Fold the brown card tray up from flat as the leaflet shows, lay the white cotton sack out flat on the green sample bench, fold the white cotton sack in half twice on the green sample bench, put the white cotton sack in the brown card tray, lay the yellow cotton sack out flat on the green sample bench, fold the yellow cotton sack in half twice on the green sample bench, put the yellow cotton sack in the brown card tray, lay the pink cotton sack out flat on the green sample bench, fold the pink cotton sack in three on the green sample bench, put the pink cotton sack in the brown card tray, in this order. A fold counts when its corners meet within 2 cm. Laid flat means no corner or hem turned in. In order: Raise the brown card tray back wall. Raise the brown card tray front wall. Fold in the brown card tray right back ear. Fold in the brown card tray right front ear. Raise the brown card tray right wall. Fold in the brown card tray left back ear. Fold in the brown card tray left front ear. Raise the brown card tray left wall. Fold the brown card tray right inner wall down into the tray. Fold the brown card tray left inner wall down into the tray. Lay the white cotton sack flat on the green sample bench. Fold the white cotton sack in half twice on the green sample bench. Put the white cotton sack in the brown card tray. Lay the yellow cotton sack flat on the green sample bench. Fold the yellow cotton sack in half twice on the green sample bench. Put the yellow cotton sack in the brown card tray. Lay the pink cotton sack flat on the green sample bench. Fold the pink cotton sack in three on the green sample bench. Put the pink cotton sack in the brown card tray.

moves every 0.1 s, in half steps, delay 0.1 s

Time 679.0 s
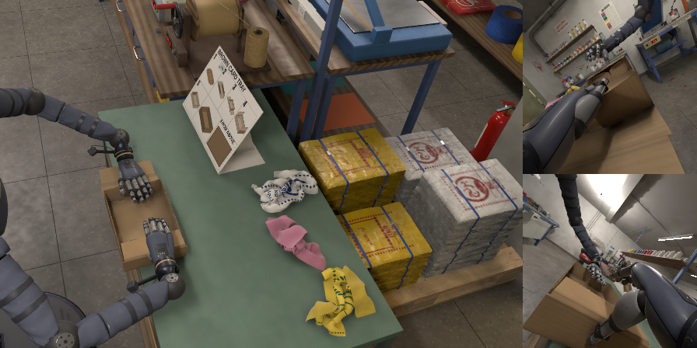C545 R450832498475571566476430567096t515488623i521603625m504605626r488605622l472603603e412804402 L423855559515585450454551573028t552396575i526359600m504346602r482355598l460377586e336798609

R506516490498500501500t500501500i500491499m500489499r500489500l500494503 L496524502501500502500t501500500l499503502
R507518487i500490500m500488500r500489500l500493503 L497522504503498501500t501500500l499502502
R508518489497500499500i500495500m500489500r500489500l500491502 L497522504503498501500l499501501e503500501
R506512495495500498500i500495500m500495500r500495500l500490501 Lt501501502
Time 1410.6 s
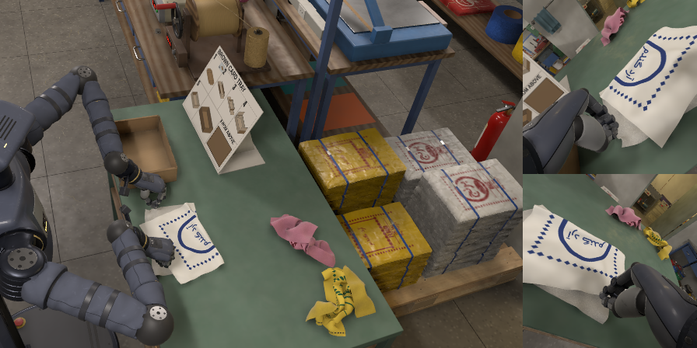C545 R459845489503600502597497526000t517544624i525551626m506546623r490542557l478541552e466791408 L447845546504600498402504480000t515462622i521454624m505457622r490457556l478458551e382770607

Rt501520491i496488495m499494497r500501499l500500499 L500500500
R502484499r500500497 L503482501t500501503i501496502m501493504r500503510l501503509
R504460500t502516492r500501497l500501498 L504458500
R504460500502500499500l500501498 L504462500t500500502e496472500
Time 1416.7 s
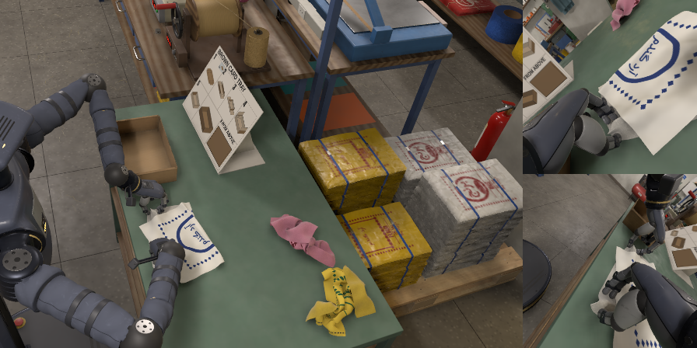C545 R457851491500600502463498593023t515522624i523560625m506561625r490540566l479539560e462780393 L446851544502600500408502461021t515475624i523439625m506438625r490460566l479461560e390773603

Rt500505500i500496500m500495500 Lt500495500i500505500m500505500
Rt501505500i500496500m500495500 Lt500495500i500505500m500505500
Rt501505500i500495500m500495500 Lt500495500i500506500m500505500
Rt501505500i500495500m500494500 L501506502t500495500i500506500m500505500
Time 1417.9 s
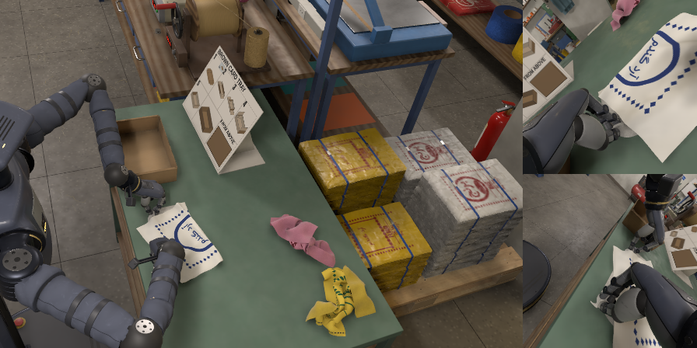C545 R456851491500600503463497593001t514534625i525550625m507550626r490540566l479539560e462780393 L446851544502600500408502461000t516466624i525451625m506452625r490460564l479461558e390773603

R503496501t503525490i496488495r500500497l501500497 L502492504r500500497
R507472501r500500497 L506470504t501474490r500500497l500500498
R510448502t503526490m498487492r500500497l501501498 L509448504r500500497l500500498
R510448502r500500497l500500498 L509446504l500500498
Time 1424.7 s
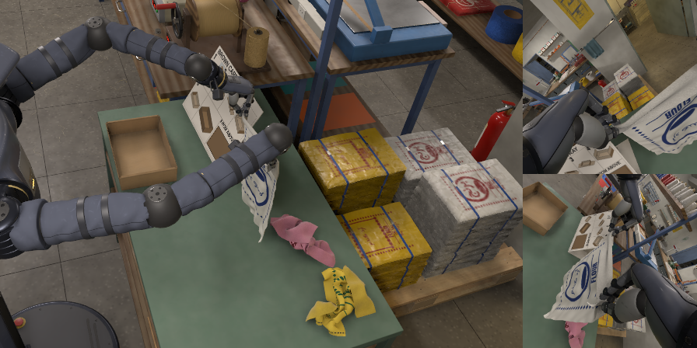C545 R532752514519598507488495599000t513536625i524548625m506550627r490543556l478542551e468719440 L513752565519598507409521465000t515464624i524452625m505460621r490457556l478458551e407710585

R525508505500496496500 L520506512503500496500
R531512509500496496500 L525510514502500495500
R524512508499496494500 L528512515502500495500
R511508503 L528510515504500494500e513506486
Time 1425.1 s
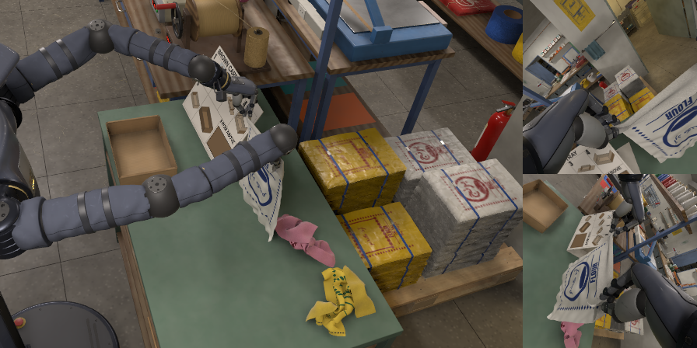C545 R536753515521597508486494599000t513536625i524548625m506550627r490543556l478542551e466720450 L516753566521597508409522465000t515464624i524452625m505460621r490457556l478458551e408712584

L518504509
hold
hold
L497500504
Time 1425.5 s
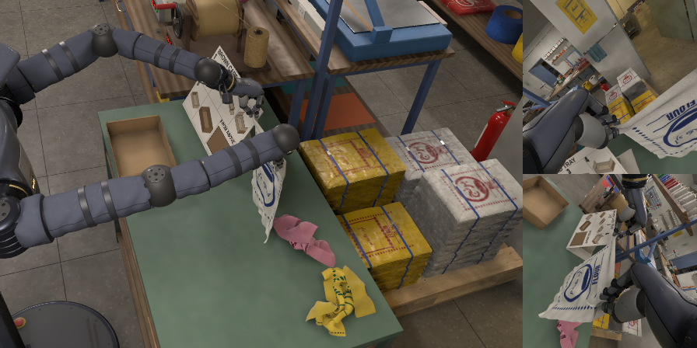C545 R538754516523597509484495599000t513536624i524548625m506550627r490543556l478542551e465720454 L521755568524597510410526465000t515464624i524452625m505460621r490457556l478458551e410713582

hold
hold
hold
hold
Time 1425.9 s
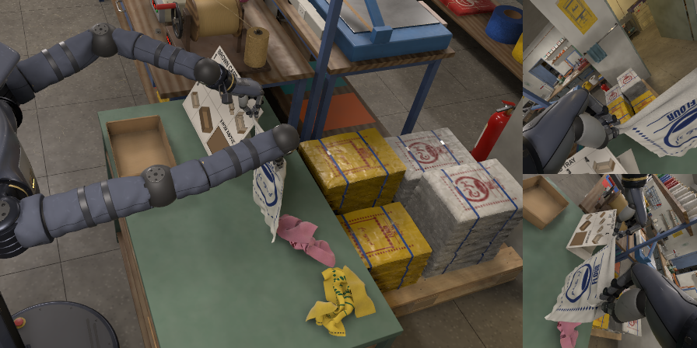C545 R538754517523597508484495599000t513536624i524548625m506550627r490543556l478542551e465720454 L521755568524597509410526465000t515464624i524452625m505460621r490457556l478458551e410713582

hold
hold
hold
hold
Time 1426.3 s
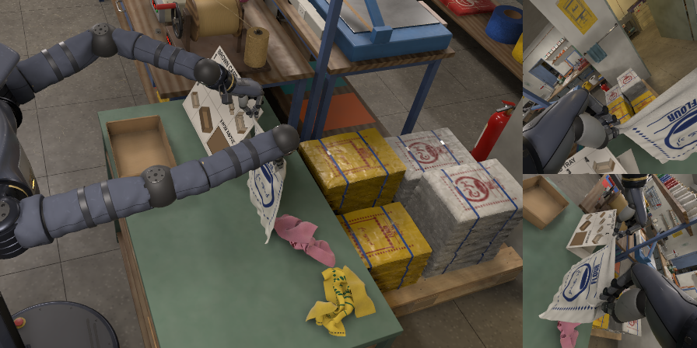C545 R538754516523597508484495599000t513536624i524548625m506550627r490543556l478542551e465720454 L521755568524597510410526465000t515464624i524452625m505460621r490457556l478458551e410713582

hold
hold
hold
hold
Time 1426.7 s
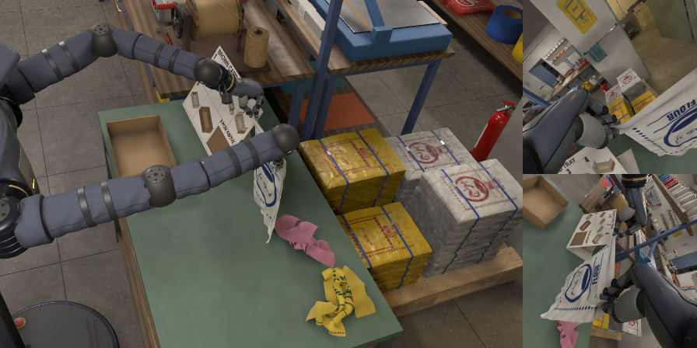C545 R538754516523597508484495599000t513536624i524548625m506550627r490543556l478542551e465720454 L521755568524597510410526465000t515464624i524452625m505460621r490457556l478458551e410713582

hold
hold
hold
hold
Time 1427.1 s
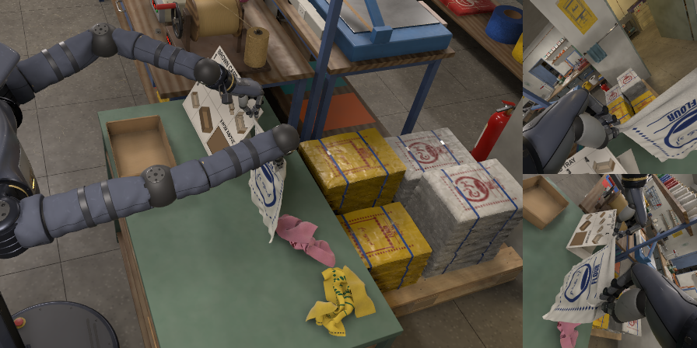C545 R538754516523597508484495599000t513536624i524548625m506550627r490543556l478542551e465720454 L521755568524597510410526465000t515464624i524452625m505460621r490457556l478458551e410713582

hold
hold
hold
hold
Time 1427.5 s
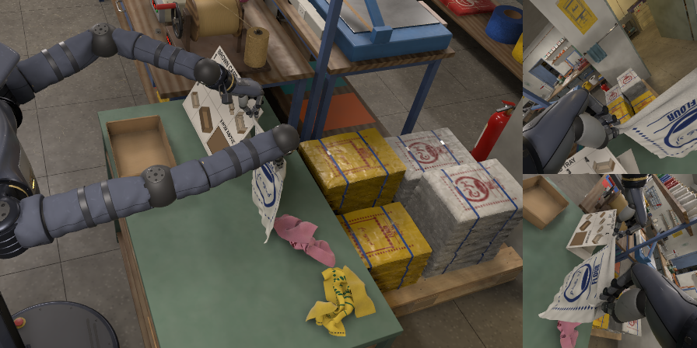C545 R538754516523597508484495599000t513536624i524548625m506550627r490543556l478542551e465720454 L521755568524597510410526465000t515464624i524452625m505460621r490457556l478458551e410713582

hold
hold
hold
hold
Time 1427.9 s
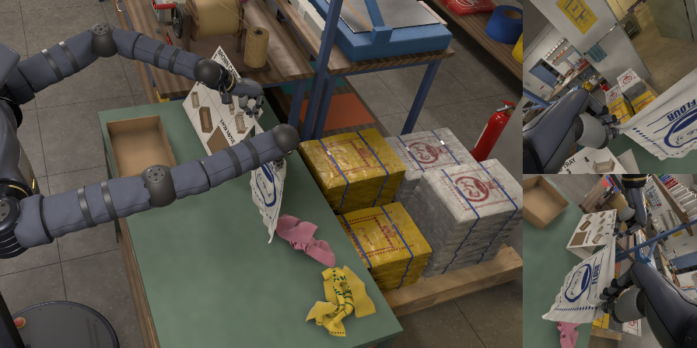C545 R538754516523597508484495599000t513536624i524548625m506550627r490543556l478542551e465720454 L521755568524597510410526465000t515464624i524452625m505460621r490457556l478458551e410713582

R510508497502508499500 L500506504
R513516500504516500500 L503514505
R518528500506522499500 L503524505501498497500
R520536499508526498500 L502532504
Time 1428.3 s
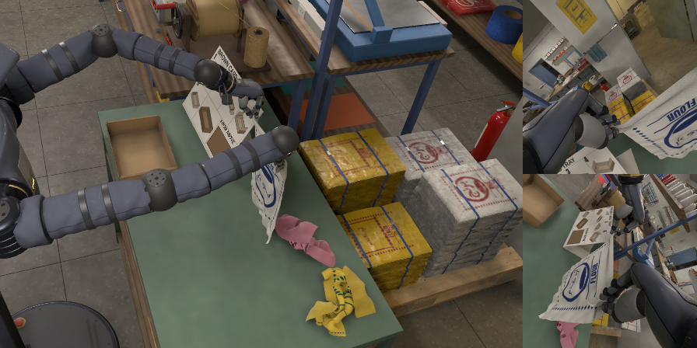C545 R539756517523597509489494599000t513536624i524548625m506550627r490543556l478542551e466721451 L521756568524597509410526465000t515464624i524452625m505460621r490457556l478458551e411714582

R509544495504518500500e511516452 L495538503500500500500
R494546492 L485542501
R486548489498498501500 L478546500499500503500
R479550486496494502500 L474548498498500505500
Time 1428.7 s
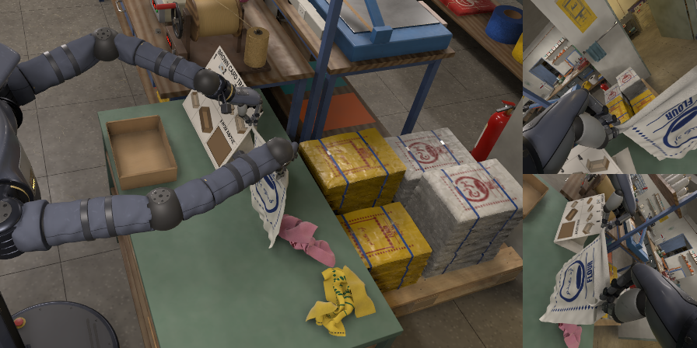C545 R540764517524597509501490600000t512536624i524548625m506550627r490543556l478542551e469725441 L520764567525596510410527465000t515464624i524452625m505460621r490457556l478458551e410717583

R470552481496494505500 L465552493498500505500e487508518
R461558477496494506500 L455558487498500505500
R452562473496492506500 L446560483497500508500
R445564472495492507500 L441562481497498508500
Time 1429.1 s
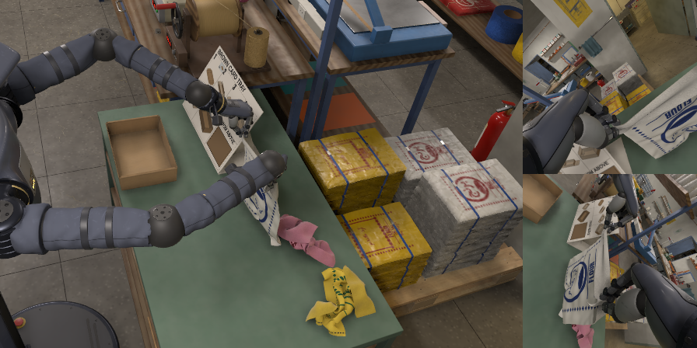C545 R533775515521597508496493600000t512536624i524548625m506550627r490543556l478542551e470730432 L513775565522597508409523465000t515464624i524452625m505460621r490457556l478458551e408720587

R443562473495492507500 L439562482497498508500
R443564473495494507500e498516452 L440564483497500508500e483516520
R443566473495494507500 L442564483497500508500
R443564473495492507500 L441564481498500510500
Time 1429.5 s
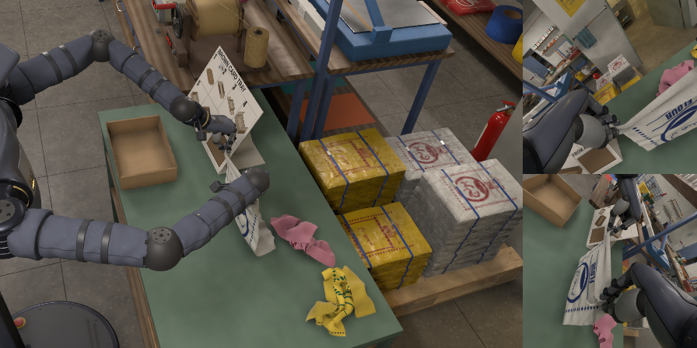C545 R521789510515599506490495599000t512536624i524548625m506550627r490543556l478542551e470735421 L501789560516598506408517464000t515464624i524452625m505460621r490457556l478458551e405724591

R445564472495492507500 L440562479497500511500
R445564472495492507500 L441562481496500509500
R443566473495494507500e494518470 L441562481497500508500e490524512
R442564474496494506500 L439564482497500508500e491522509
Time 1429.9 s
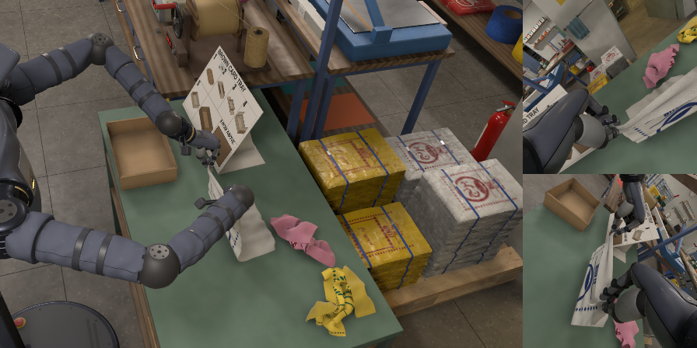C545 R508802504510599504484498599000t512536624i524548625m506550627r490543556l478542551e469740414 L488802555510599504407511464000t515464624i524452625m505460621r490457556l478458551e402730594

R444560474496496506500 L441560481497500508500
R446558474496498506500 L443558480
R446556474496500506500 L444554482498500505500
R447556475498500505500 L444554482498500505500
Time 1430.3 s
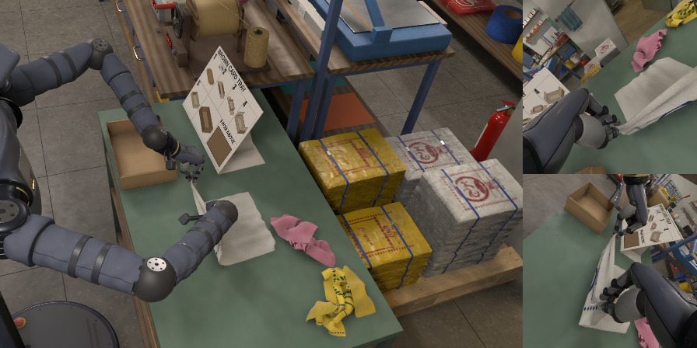C545 R496815500505600502481499598000t512536624i524548625m506550627r490543556l478542551e467744408 L476815550506600502407506464000t515464624i524452625m505460621r490457556l478458551e400736596

R447556475498500505500 L444556483498500505500e493524504
R446556474496500506500 L444556482499500507500
R447556475i496489495e493514486 L444554479499500507500
R446558474498502505500e493514486 L444556482498500505500
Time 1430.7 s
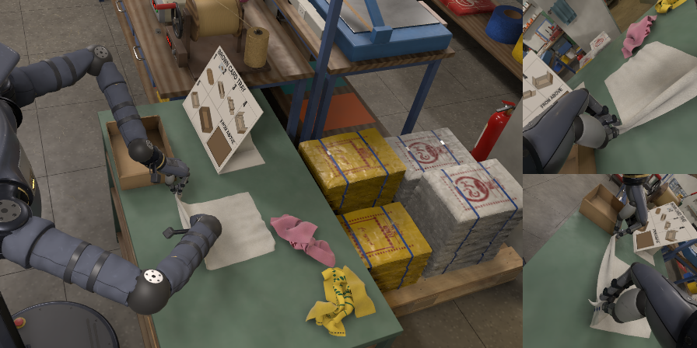C545 R484826495501600500481500598000t512536624i524547625m506550627r490543556l478542551e465748403 L464827546502600501407502464000t515464624i524452625m505460621r490457556l478458551e399742596

R447554475498502505500 L444554482498500505500
R448552477497500504500i495492496 L446552483498500505500
R453544479497500504500 L452544484
R459536481 L457534486499500503500
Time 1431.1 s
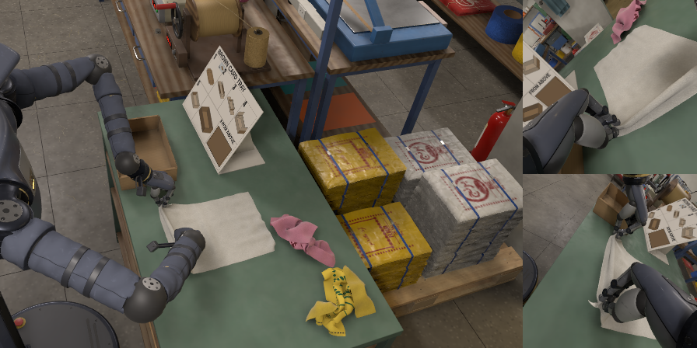C545 R472838491498600499481500598000t512537624i525545624m506551627r490543556l478542551e463752401 L453838541498600499407498464000t515464624i524452625m505460621r490457556l478458551e397750596

R464528482 L461528489499500503500e495518498
R464526482498500501500 L463526490499500503500e496516497
R466526481 L462526488e495520496
R467526483499500503500 L465524489
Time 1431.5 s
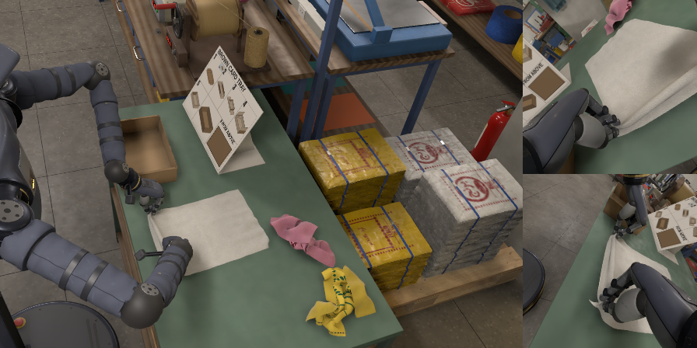C545 R464844487496600498481501598000t512538624i524546624m506551627r490543556l478542551e462754399 L444845538496600498407496464000t515464624i524452625m505460621r490457556l478458551e396755595

R472522485 L471518492
R480514488 L477514494499500503500
R489508492 L487508497
L494504501
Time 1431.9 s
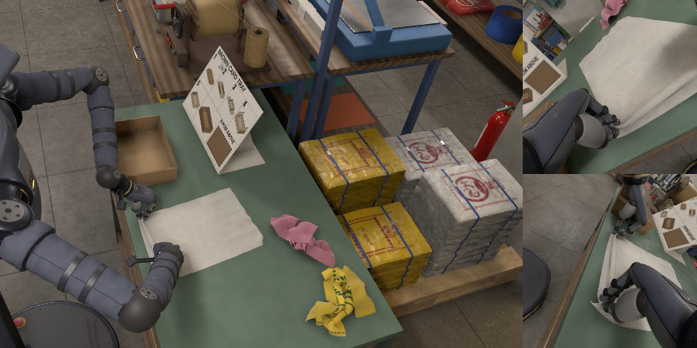C545 R458848485495600498481501598000t512538624i524546624m506551627r490543556l478542551e461756398 L438849536496600498407495464000t515464624i524452625m505460621r490457556l478458551e395759595

hold
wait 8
R500500500500500500500 L500500500
hold
hold
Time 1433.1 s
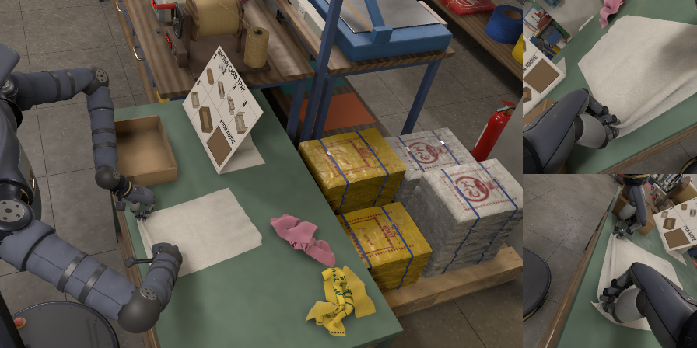C545 R457849485495600498481501598000t512537624i524546624m506551627r490543556l478542551e461756398 L438849536495600498407495464000t515464624i524452625m505460621r490457556l478458551e395759594

hold
Rt506522491m499486492 Lt502478491i496511495m500502499
R500502496t505510496i499503500m500498496r500499502l500499501 L497500504t501490496i499499500m501490503r500501502l500500501
Rt504489500i501521503m501519499r500498506l501499503 L496502505t500511500i501482502m501471505r500502507l500501503
Rt504475501i501533502m501526500r500499506l501498508 Lt499525501i498468501m500460505r500502506l501502507
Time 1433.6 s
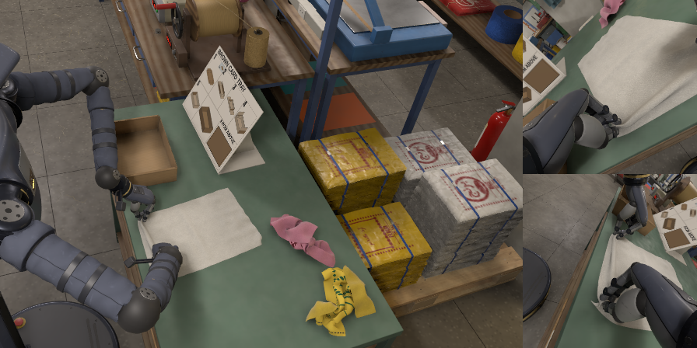C545 R457849485495600498481501598000t512539623i524549625m506553626r490542557l478541551e461756397 L438849536495600498407495464000t516461623i527449626m505456621r490458557l478459552e395759594

Rt502471501i500531500m500523499r500499504l501499505 Lt499529501i498470499m501470502l500501504
Rt500482500i499518498m500516499r500500502 Lt500517500i498481499m500484500r500500502
Rt500494500i499506499r500500502l500500502 Lr500500502l500500502
R500500500499500498500r500500502 Li499499500m500498500
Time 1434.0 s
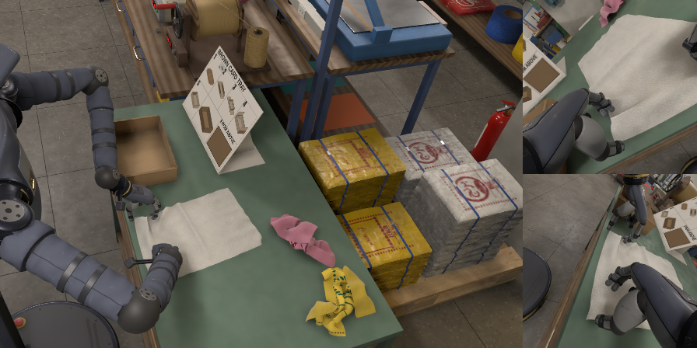C545 R457849484495600498481501598054t515512624i524582625m506580625r490541563l479540557e461756397 L437849536495600498407495464055t515488624i524418626m506419625r490460563l478460557e395759595

Rm500501500r500500502 Lr500500502
Rr500500502 Lt500499500r500500502l501500501
Rl500499501
R497500499r500499501 Ll501501501
L497500499
